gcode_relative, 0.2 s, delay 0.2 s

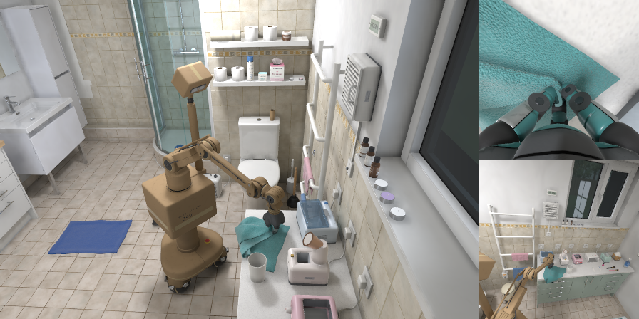R 746 122 25, 0 0 -100, 89 45 0, 2, tips 0 -9 119, 12 7 121, -10 6 120. Camera 1516 -714 1164, -65 54 -54, 65 76 -4

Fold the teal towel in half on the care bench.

G91 G1 X-6.4 Y8.2 Z-1.7 A-0.1 B0.2 C0.8 S9.3
